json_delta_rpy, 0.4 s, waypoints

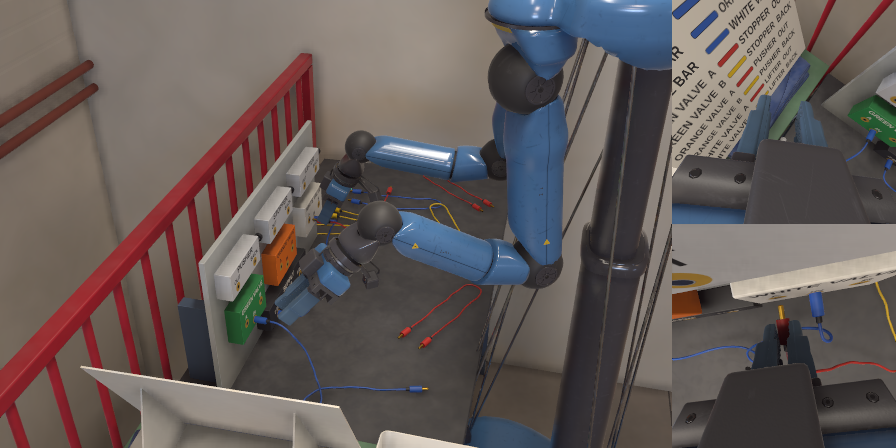R 543 -169 167, 42 1 -91, 1 -100 0, 12. L 431 405 335, 66 35 -67, 47 -88 0, 28. Base. Camera 32 1381 1157, 25 -81 -53, -96 -28 -3

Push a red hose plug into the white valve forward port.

{"right": {"position": {"x": 7.2, "y": 1.7, "z": -1.2}, "grip": 0.00}, "left": {"position": {"x": 0.4, "y": -0.1, "z": -0.1}}, "base": {"forward": 0.1, "left": 0.0, "turn_left": 0.0}}
